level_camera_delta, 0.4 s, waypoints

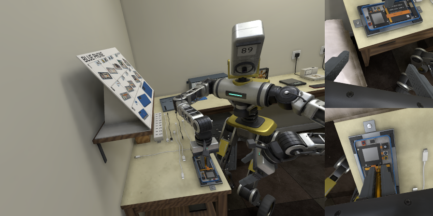R 104 549 544, 0 100 0, -100 0 -9, 9. L 245 544 476, -54 79 29, 47 0 88, 110. Base. Camera 612, -7 41 91, 99 17 0

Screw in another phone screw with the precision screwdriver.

R497501500500471500491 B500500500
